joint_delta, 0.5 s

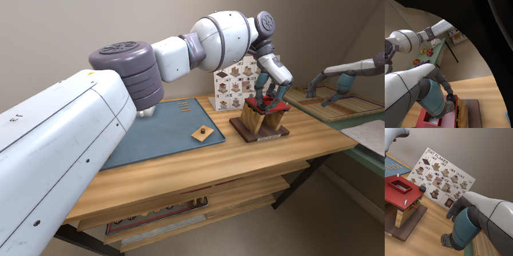R joints 138 89 -87 100 90 -61 7, 704 -590 166, 11 5 -99, 99 11 11, 45, tips 22 25 153, 29 90 155, 6 91 154. L joints 134 -11 -84 52 130 -92 -78, 675 -337 166, -1 0 -100, 82 58 -1, 7, tips 19 -38 152, 30 -76 155, 9 -56 78. Torso joints 282. Camera 262 -9 403, 78 -8 -62, -11 -99 0

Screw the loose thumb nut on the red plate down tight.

R500500500500500500500499t500499500 L499482506469497459452493t511472490i499531486m500501499
